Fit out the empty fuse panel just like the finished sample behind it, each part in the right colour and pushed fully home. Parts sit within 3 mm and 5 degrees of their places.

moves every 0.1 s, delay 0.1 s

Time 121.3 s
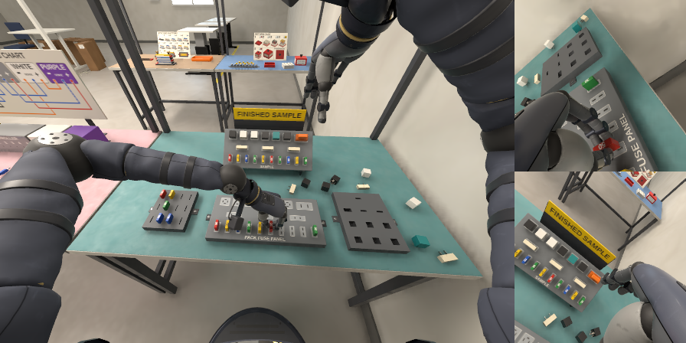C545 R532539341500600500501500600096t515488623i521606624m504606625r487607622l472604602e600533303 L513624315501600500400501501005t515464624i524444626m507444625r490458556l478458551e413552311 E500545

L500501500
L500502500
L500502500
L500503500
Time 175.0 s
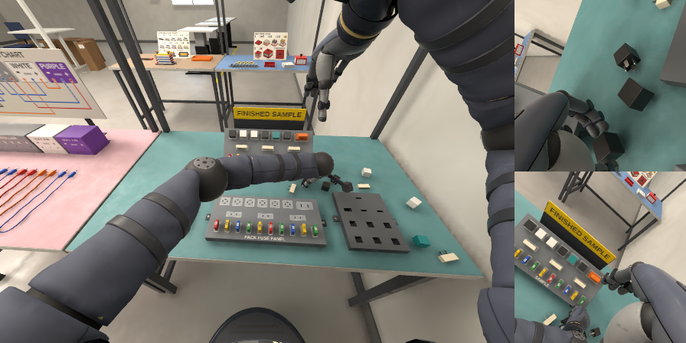C545 R532539341500600500501500600096t515488623i521606624m504606625r487607622l472604602e600533303 L552629366476596517442500418036t515479624i524428626m506428625r490460566l479461559e474567311 E500545

hold
Lt500496500i500505500m500504500
Lt500495500m500505500
Li500506500m500505500
Lt500496500i500506500m500505500
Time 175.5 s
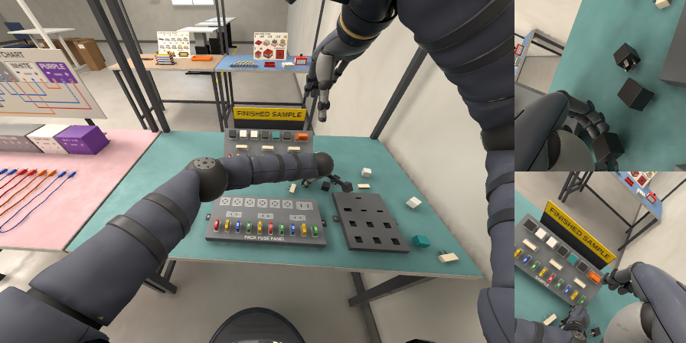C545 R532539341500600500501500600096t515488623i521606624m504606625r487607622l472604602e600533303 L552629366476596517442500418028t515475624i524432626m506431625r490460566l479461559e474567311 E500545

Lt500496500i500506500m500505500
Lt500501500i500501500m500505500
Lt500496499i500503499m500501499
Lt501491498i499504498m500502498r500500498l500499498
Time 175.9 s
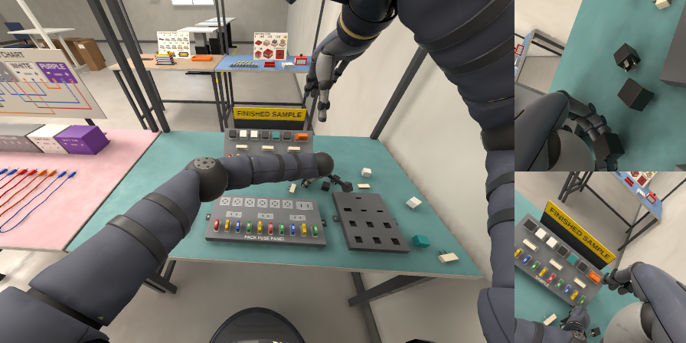C545 R532539341500600500501500600096t515488623i521606624m504606625r487607622l472604602e600533303 L552629366476596517442500419026t515476625i524435626m506435626r490460566l479461559e474567311 E500545

Lt501486497i499506498m500503498r500500497l501500497
Lm500504498l501499497
Lm499505498r500500497l501499498
Lr500500497l501500498
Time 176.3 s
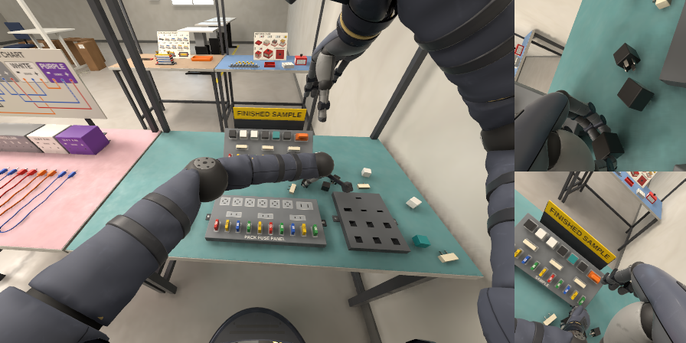C545 R532539341500600500501500600096t515488623i521606624m504606625r487607622l472604602e600533303 L552629366476596517442500419024t515474624i524435625m507435625r490460563l479460556e474567311 E500545

Ll500500498
Lr500500497l500500498
hold
Lm500505499r500499497l500499498
L500496499
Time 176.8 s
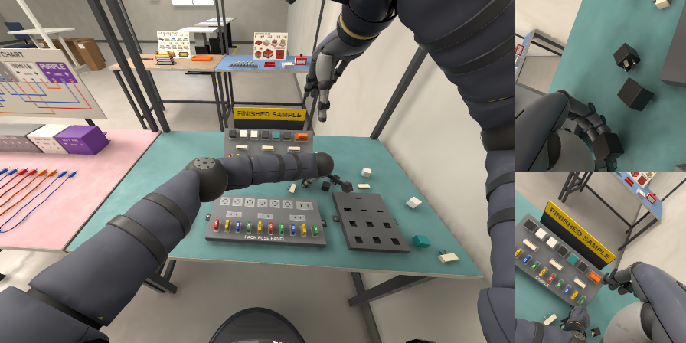C545 R532539341500600500501500600096t515488623i521606624m504606625r487607622l472604602e600533303 L552629366476596517442500418024t515474624i524435625m506435625r490459559l479460553e474567311 E500545

L500492499e497501500
L499488497r500499498l500499498e495504501
L499485494e494504501
L500484492e495503501
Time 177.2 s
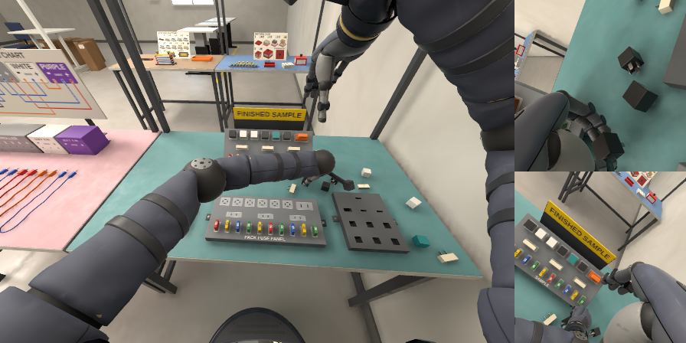C545 R532539341500600500501500600096t515488623i521606624m504606625r487607622l472604602e600533303 L552625364476596517442500418024t515474624i524435625m506435625r490458557l478458551e472568312 E500545

L500484490e495500502
L500486490r500499499
L500487492
L500491494
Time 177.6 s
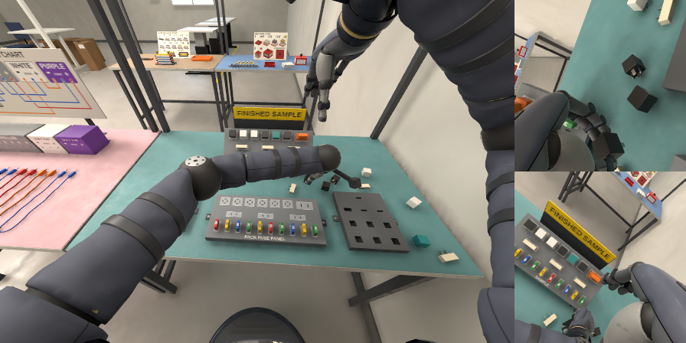C545 R532538341500600500501500600096t515488623i521606624m504606625r487607622l472604602e600533303 L552618361476596517442500419024t515474624i524435625m506435625r490458556l478458551e471567312 E500545

L500494496
L500497498
hold
hold
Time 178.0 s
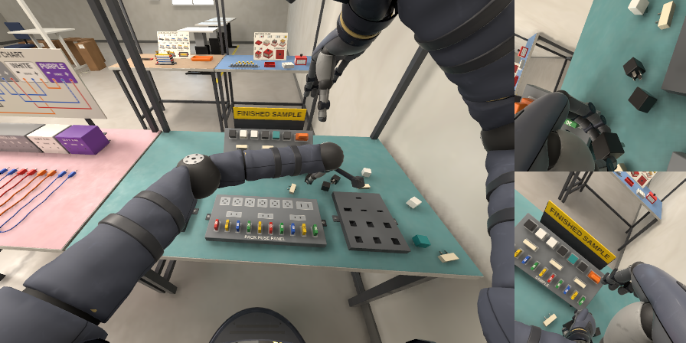C545 R532538341500600500501500600096t515488623i521606624m504606625r487607622l472604602e600533303 L552617360476596517442500419024t515474624i524435625m506435625r490457556l478458550e470566313 E500545

L492499495
L483498490
L472496484
L464495479
